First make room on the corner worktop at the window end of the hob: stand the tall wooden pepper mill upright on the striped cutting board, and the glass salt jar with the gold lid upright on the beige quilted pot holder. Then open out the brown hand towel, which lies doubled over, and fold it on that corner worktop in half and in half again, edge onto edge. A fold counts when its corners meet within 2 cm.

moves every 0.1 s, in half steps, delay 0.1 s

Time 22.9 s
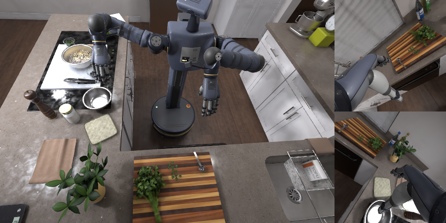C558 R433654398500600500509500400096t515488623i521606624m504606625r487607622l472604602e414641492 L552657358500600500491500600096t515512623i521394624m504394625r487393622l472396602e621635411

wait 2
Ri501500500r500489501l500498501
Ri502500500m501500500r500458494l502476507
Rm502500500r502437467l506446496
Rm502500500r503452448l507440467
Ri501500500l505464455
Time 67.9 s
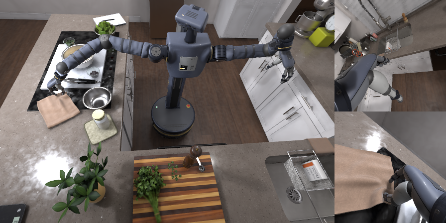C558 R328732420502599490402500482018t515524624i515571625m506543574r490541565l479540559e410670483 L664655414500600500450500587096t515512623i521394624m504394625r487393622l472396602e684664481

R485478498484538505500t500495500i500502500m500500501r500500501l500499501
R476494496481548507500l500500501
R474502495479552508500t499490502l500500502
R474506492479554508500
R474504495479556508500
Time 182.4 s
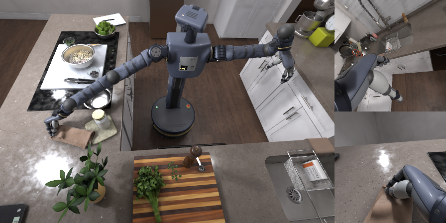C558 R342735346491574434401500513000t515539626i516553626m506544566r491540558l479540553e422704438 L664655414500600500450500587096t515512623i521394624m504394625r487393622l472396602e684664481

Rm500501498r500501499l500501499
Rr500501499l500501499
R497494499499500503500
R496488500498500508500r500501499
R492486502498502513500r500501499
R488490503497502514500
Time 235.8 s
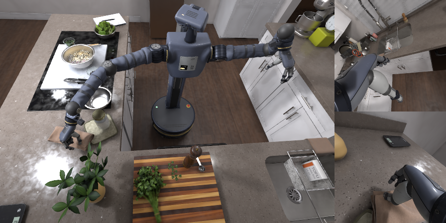C558 R385726327522594473432495427015t515525624i515568625m506544574r490540566l479539559e423678431 L664655414500600500450500587096t515512623i521394624m504394625r487393622l472396602e684664482

R489480516502512499500
R489490516502514499500
R491496512500514500500
R494498509500510500500
hold
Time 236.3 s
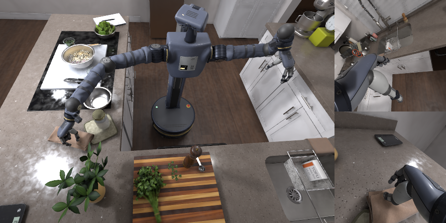C558 R382722330519594472424496435015t515525624i515568625m506544574r490540566l479539559e420675435 L664655414500600500450500587096t515512623i521394624m504394625r487393622l472396602e684664482

hold
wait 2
R496502509498510497500t500496500i500504500
R491506520496522493500t500490500i500510500
R483508529493534493500
R480510533493540493500
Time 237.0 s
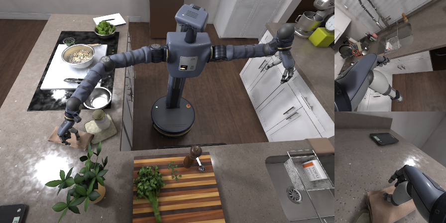C558 R381723332519593469419497442022t515521624i516573625m506544574r490540566l479539559e419675438 L664656414500600500450500587096t515512623i521394624m504394625r487393622l472396602e684664482

R481516535493540493500
R485518530493536493500
R487524524494528494500
R490526518495522496500
R495518510
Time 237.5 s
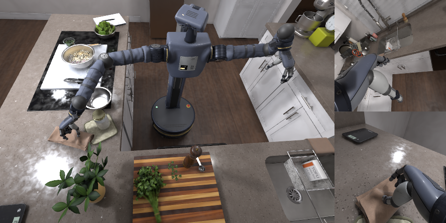C558 R376727340512590458404500472030t515515624i515578625m506544574r490540566l479539559e415677446 L664655414500600500450500587096t515512623i521394624m504394625r487393622l472396602e684664482

hold
hold
R500500500
R499500498
R494494487498494501500e505494490
R492490475497484502500e508494479
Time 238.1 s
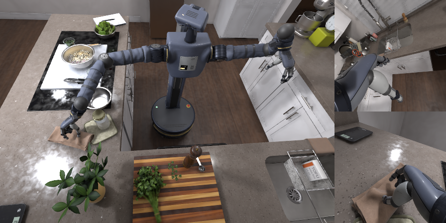C558 R375729341511589456403500476030t515515624i515578625m506544574r490540566l479539559e415677446 L664655414500600500450500587096t515512623i521394624m504394625r487393622l472396602e684664482

R488490465494478501500e512498469
R487494459492476502500e517502462
R486496462491478505500
R488500470493482504500
R493510485497490502500
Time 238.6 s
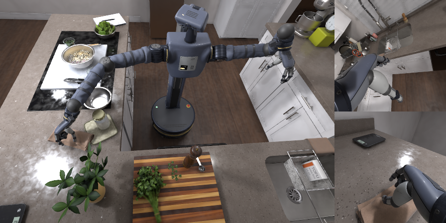C558 R372728331518587454409496458030t515515624i515578625m506544574r490540566l479539559e419677438 L664655414500600500450500587096t515512623i521394624m504394625r487393622l472396602e684664482

R501516495498496501500
R504518500
R506518499
R506516499
R509512499
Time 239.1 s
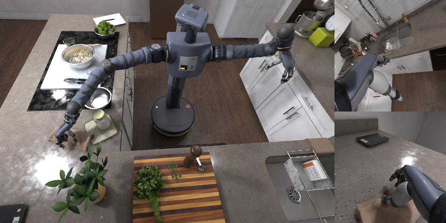C558 R373732330519587453411495455030t515515624i515578625m506544574r490540566l479539559e420680436 L664655414500600500450500587096t515512623i521394624m504394625r487393622l472396602e684664482

R511510498
R511510498
R512508497
R512504497
R514500496
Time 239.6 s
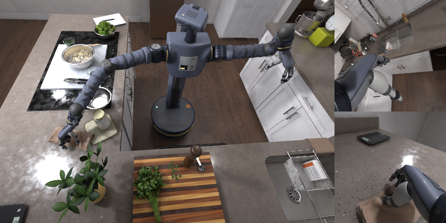C558 R376734329519586453411495455030t515516624i515578625m506544574r490540566l479539559e420680436 L664655414500600500450500587096t515512623i521394624m504394625r487393622l472396602e684664482

R516500495
R516498495
R514498496
R508500498t500499500
hold
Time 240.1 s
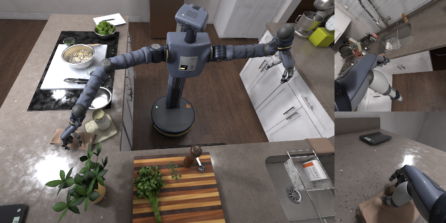C558 R379734328519587453411495455030t515516624i515578625m506544574r490540566l479539559e419679436 L664655414500600500450500587096t515512623i521394624m504394625r487393622l472396602e684664482

hold
hold
R501482502
R500466507
R495468522498504497500
R491484538497506495500
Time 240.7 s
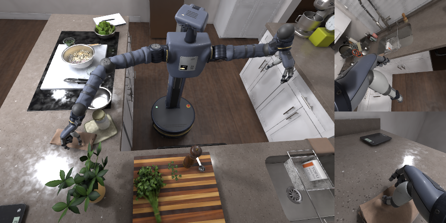C558 R379730329519586453411495455030t515515624i515578625m506544574r490540566l479539559e418678440 L664656414500600500450500587096t515512623i521394624m504394625r487393622l472396602e684664482

R490496548496508493500
R490502548496508493500
R491510543496506493500
R495516534497504495500
R497520518
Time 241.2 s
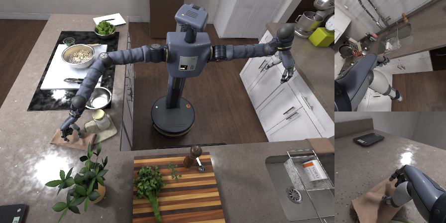C558 R377730340520584449408498461031t515515624i515578625m506544574r490540566l479539559e413679451 L664655414500600500450500587096t515512623i521394624m504394625r487393622l472396602e684664482

R500520507
R499522503
R498520501
hold
R497504499
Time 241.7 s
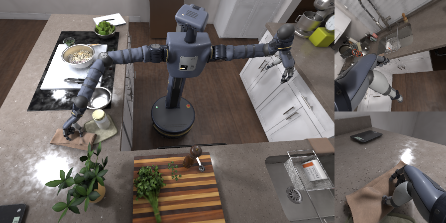C558 R377735342521583448408499462031t515515624i516578625m506544574r490540566l479539559e413680453 L664655414500600500450500587096t515512623i521394624m504394625r487393622l472396602e684664482

R491502494t500501500i499501500
R483502487e509492476
R478502483
R476500484
R476502484500502500500t499501500
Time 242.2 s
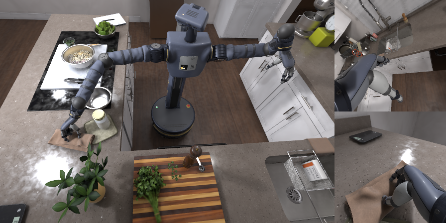C558 R374735340521583448408499462031t515515624i515578625m506544574r490540566l479539559e414679449 L664655414500600500450500587096t515512623i521394624m504394625r487393622l472396602e685663482

R476502484
R476502484
R476500484
R476500484
R479502485
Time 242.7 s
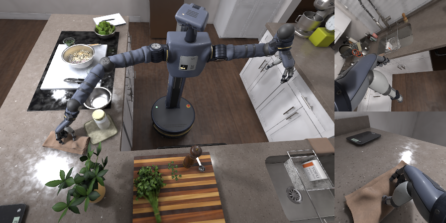C558 R367735336520583448407499462031t515515624i515578625m506544574r490540566l479539559e418681439 L664656414500600500450500587096t515512623i521394624m504394625r487393622l472396602e685663482

R487502489
Ri500501500
hold
hold
R500482500
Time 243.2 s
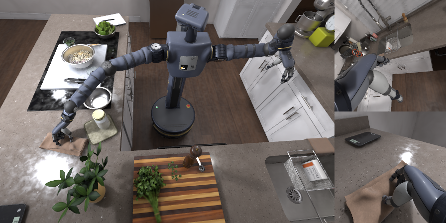C558 R365735334520583448407499463031t515515624i515578625m506544574r490540566l479539559e420683436 L664656414500600500450500587096t515512623i521394624m504394625r487393622l472396602e685663482

R503466498503502501500t500505500i500496500
R516464492510512501500t500508499i500493499m500500499r500500499
R531472486517524501500t501515498i501484498m501500497r500500497l500500498
R541478479522532505500t502521495i503479495m501500497
R542486477525534506500t500495501i500504501m500500502r500500501l500500501
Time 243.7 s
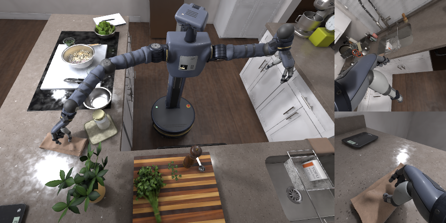C558 R368729333516587452404501471018t515524623i515570624m506544573r490540565l479539559e421677434 L664655414500600500450500587096t515512623i521394624m504394625r487393622l472396602e685663482

R536490478522530505500m500500502
R528492485516524504500m500500502
R516496492511514503500
hold
hold
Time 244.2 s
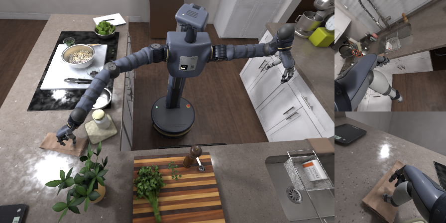C558 R375726329502594465400500494024t515520624i516574625m507543574r490540566l478539560e430674422 L664656414500600500450500587096t515512623i521394624m504394625r487393622l472396602e685663482

hold
hold
R501500502
R503500501501494502500t500503500i500498500
R504500500507482503500t501510499i501491499m500500499r500500499l501500499
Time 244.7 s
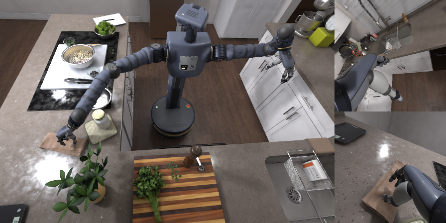C558 R376726329502594466400500494024t515519624i515574625m507543574r490540566l478539560e430674422 L664656414500600500450500587096t515512623i521394624m504394625r487393622l472396602e685663482

R507500500509470504500t500503500i500498500m499500500r500501500l501500500
R512500500513458506500t500510498i500491498m500500499r500500499l500500499
R515498498517450508500t499498500i499502500m500500501r500500501l500500501
R517498497520446509500
R517498497520444509500t500495501
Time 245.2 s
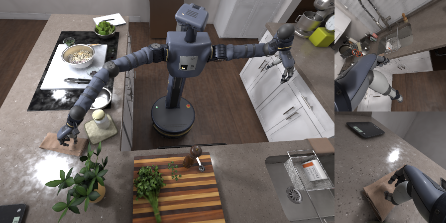C558 R379726329506598479409497460014t515527624i515568625m506543574r490540566l479539559e428674425 L664655414500600500450500587096t515512623i521394624m504394625r487393622l472396602e685663482

R517500497520444509500
R517500494521446515500
R516504488522448524500
R517504482522452531500
R515506479519454535500
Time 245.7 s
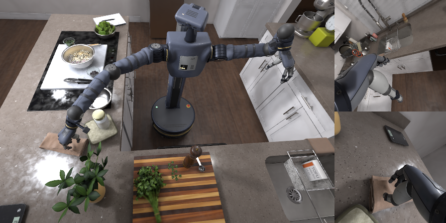C558 R383727328496600500439498421019t515523624i515570625m506543574r490540566l479539560e430676422 L664655414500600500450500587096t515512623i521394624m504394625r487393622l472396602e685663482

R514508480519456535500
R510508482519460535500
R509506485516466530500
R507506489513474525500
R505504492508484516500
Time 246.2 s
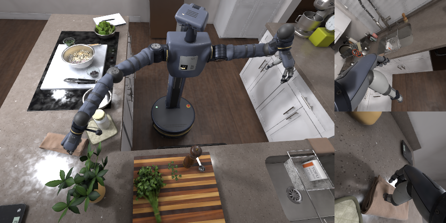C558 R384729324464593509472499404019t515523624i515570625m506543574r490540566l479539560e434677417 L664655414500600500450500587096t515512623i521394624m504394625r487393622l472396602e685663482

R502500496502492508500
hold
hold
R500500500
R502506499t500503500i500499500
R503518501t501510499i501492499m500500498r500500498l500500498
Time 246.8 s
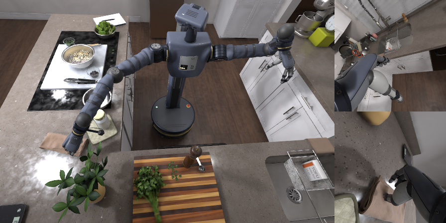C558 R385729323459591509478500403019t515523624i515570625m506543574r490540566l479539560e435677417 L664655414500600500450500587096t515512623i521394624m504394625r487393622l472396602e685663482

R503524501501498502500t500503500i500498500m500500499r500500499l500500499
R501526502t501510498i501491498m500500498r500500498l500500498
R502520499t499496501i499502501m500500501r500500501l500500501
R500510500t499495501i499503501
hold
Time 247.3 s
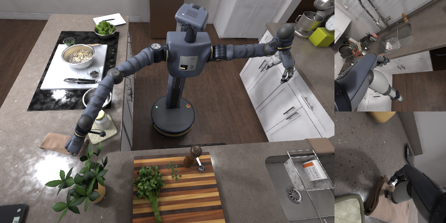C558 R385734323458590509478500402007t516532624i516564624m506543573r490540565l478539558e435679417 L664655414500600500450500587096t515512623i521394624m504394625r487393622l472396602e685663482

Rt500496500
hold
Rt500498500
Rt500504500i500496500
R499500503497500502500t500505500i500495500
